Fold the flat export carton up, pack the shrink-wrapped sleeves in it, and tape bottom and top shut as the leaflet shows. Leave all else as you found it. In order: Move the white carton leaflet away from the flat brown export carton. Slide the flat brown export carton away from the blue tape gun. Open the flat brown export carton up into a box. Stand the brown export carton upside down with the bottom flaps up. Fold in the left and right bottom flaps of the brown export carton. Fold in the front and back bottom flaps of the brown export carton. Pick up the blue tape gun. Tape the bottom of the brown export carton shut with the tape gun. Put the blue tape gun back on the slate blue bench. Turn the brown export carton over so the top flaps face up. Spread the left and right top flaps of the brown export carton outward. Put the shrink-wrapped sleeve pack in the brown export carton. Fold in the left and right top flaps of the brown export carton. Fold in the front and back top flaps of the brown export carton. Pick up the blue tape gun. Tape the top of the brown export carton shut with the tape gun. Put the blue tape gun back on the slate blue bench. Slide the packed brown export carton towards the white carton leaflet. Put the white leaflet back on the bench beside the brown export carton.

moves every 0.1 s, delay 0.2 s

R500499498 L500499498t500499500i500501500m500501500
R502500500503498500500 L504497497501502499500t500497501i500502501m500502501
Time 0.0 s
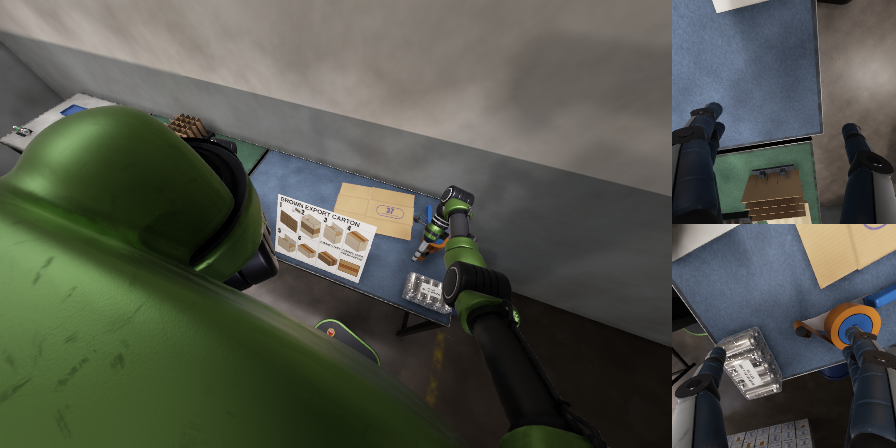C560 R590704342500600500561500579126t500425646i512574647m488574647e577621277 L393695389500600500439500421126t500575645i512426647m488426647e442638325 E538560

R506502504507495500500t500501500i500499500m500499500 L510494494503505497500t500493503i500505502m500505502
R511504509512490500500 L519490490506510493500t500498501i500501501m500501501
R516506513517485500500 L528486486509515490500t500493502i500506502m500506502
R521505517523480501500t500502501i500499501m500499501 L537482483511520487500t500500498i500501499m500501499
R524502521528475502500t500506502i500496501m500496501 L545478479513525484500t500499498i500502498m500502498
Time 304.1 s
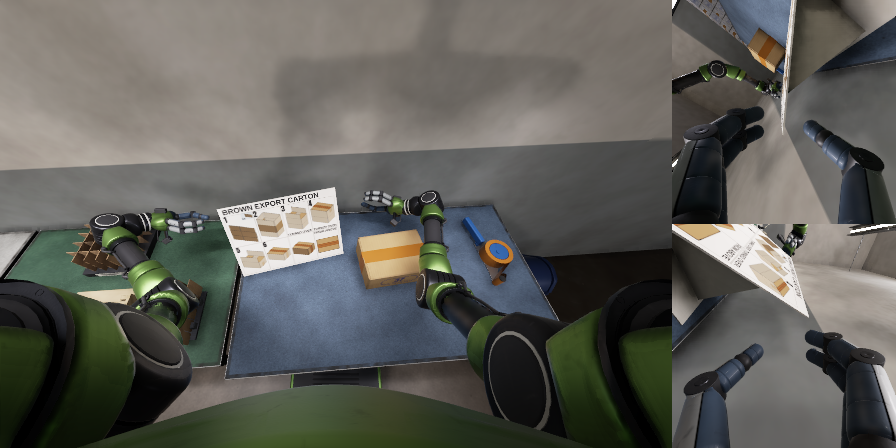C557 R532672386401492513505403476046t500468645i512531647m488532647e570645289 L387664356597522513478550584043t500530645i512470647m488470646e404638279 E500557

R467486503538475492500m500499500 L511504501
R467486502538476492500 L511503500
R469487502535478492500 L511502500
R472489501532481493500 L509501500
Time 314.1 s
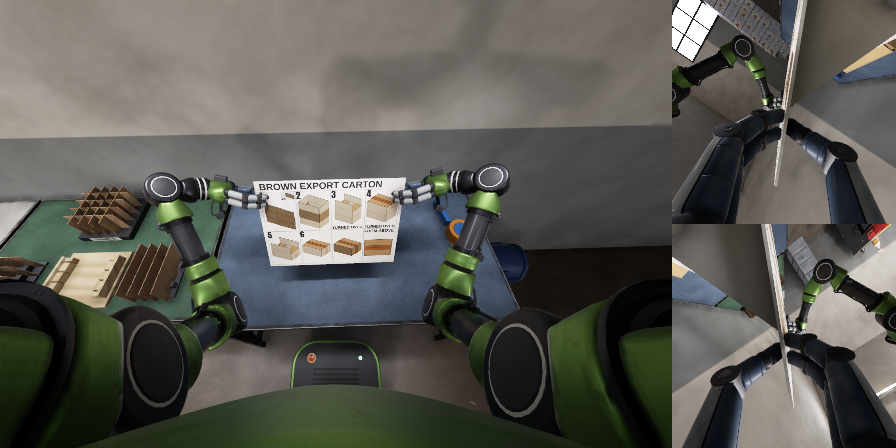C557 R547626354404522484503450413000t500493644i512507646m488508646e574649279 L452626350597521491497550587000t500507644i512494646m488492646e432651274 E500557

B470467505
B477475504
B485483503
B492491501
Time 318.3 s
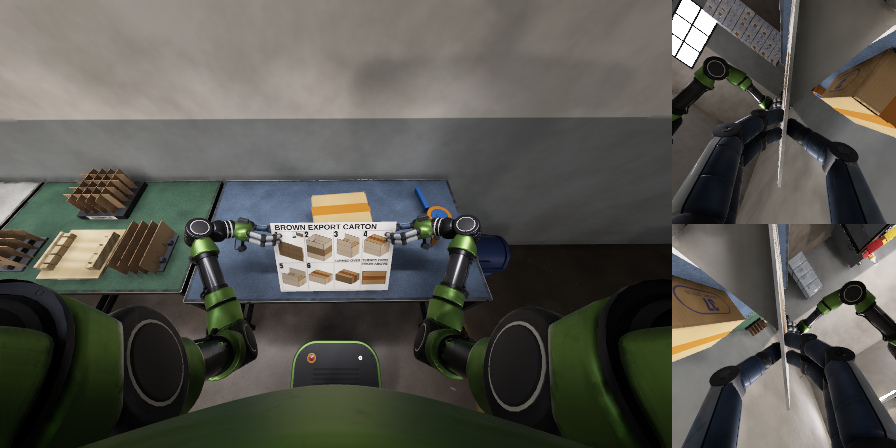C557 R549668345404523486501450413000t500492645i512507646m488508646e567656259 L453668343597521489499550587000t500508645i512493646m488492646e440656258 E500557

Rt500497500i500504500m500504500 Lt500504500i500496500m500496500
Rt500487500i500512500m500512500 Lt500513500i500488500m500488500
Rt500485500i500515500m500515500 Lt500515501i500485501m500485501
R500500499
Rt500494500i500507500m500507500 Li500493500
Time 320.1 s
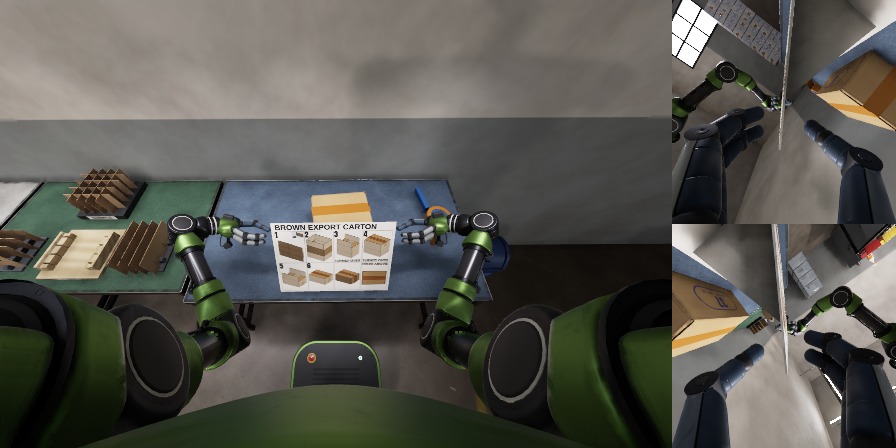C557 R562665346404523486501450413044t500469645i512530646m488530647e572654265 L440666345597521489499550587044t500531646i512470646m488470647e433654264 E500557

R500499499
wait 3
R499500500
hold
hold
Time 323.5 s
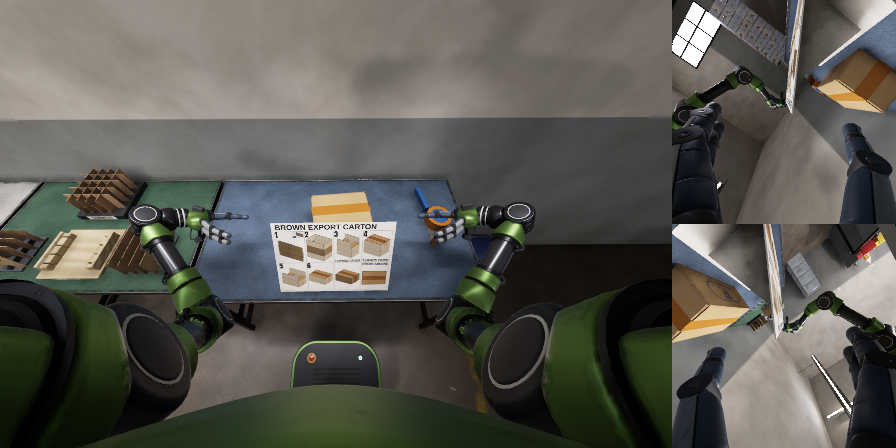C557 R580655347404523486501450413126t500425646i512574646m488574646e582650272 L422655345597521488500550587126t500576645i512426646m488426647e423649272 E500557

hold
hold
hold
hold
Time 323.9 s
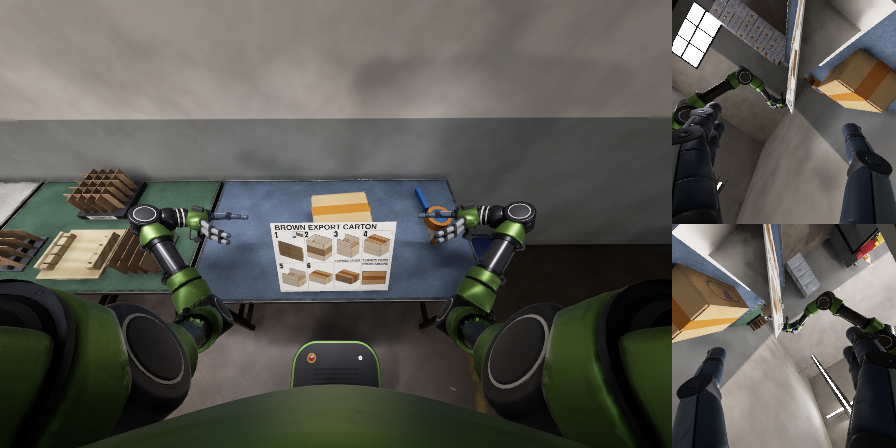C557 R580655347404523486501450413126t500425646i512574646m488574646e582650272 L422655345597521488500550587126t500576645i512426646m488426647e423649272 E500557

hold
hold
hold
hold
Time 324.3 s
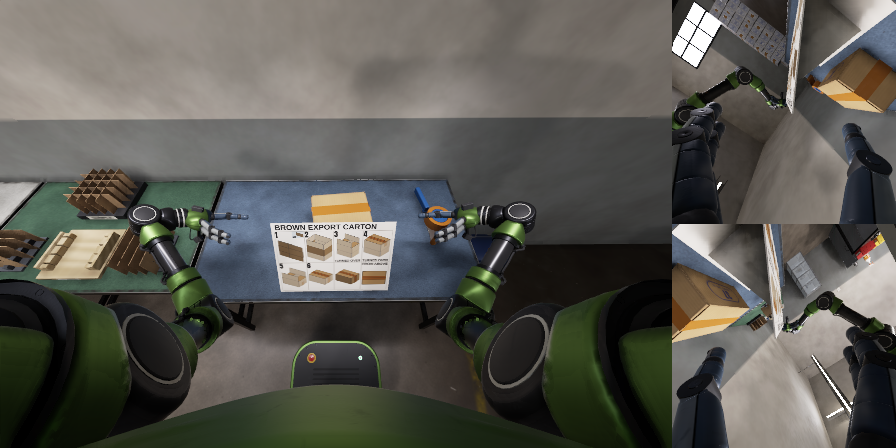C557 R580655347404523486501450413126t500425646i512574646m488574646e582650272 L422655345597521488500550587126t500576645i512426646m488426647e423649272 E500557

done
